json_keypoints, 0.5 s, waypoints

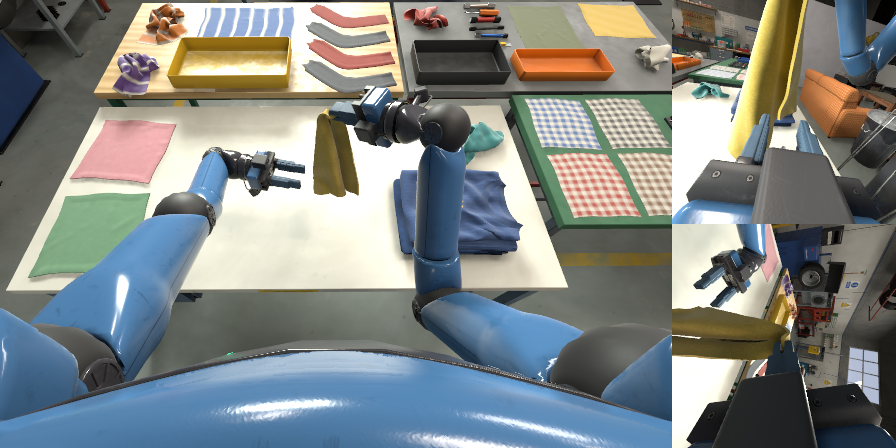R 574 -5 1241, 59 71 -38, 10 40 91, 3. L 585 99 1018, -18 -98 -3, -98 18 0, 40. Base. Head 0 62. Camera 95 1 1666, 47 0 -88, 0 -100 0
{"right": {"points": [503.0, -90.9, 1285.9, 573.0, -10.0, 1230.4, 575.4, -1.0, 1251.3]}, "left": {"points": [606.8, 217.3, 1021.8, 555.3, 104.9, 1017.9, 614.2, 93.9, 1017.9]}, "base": [0.0, 0.0, 0.000], "head": [0.000, 1.078]}

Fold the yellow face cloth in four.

{"right": {"points": [503.2, -91.3, 1285.9, 573.4, -9.9, 1231.6, 575.5, -1.9, 1250.0]}, "left": {"points": [607.5, 217.1, 1021.0, 558.0, 104.3, 1017.1, 612.8, 94.1, 1017.1]}, "base": [0.1, -0.2, 0.000]}
